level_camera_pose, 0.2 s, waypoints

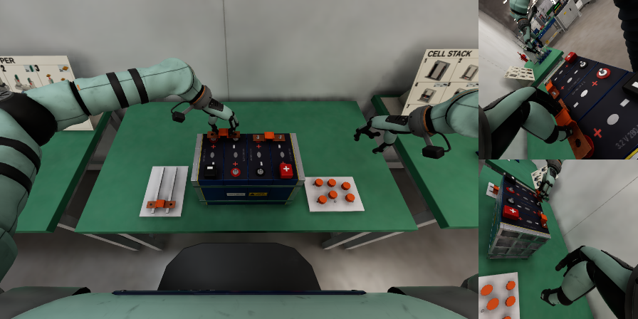R 343 420 320, 0 100 0, -65 0 76, 26, tips 13 13 104, 13 66 105, 5 37 62. L -48 457 395, 0 100 0, -100 0 -1, 25, tips 13 -20 104, 17 -57 105, 4 -57 105. Base. Head 0 54. Camera 703, 0 84 54, 100 0 0
R586605330500600500435500576026t500500500i500500500m500500500 L488614349500600500400500499025t500500500i500500500m500500500 B500500500 E500500

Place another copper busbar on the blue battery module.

R586605330500600500435500576027t500499500m500500501 L488617349500600500400500499011t502481494i500513496m500506498 B500501500
